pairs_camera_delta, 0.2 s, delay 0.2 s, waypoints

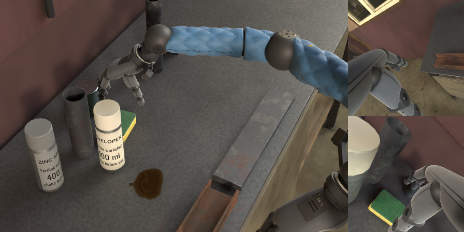R -139 -50 1469, 1 73 68, -96 -18 21, 92, tips 17 -8 124, 29 101 125, 6 101 125, -17 101 121. L 183 210 883, 1 73 68, 96 -20 21, 96, tips 17 13 122, 29 -106 124, 6 -107 125, -18 -107 121. Camera 1097, 0 -73 -69

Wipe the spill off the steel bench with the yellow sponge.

R: position x=-15 y=+17 z=+20 rotation rx=+0.5 ry=+1.2 rz=+1.6 grip=+1 thumb thumb_x=+0 thumb_y=+0 thumb_z=+0 index index_x=+0 index_y=+0 index_z=+0 middle middle_x=+0 middle_y=+1 middle_z=+0 ring ring_x=+0 ring_y=+0 ring_z=+0 | L: position x=+0 y=-1 z=+0 rotation rx=+0.0 ry=-0.1 rz=+0.0
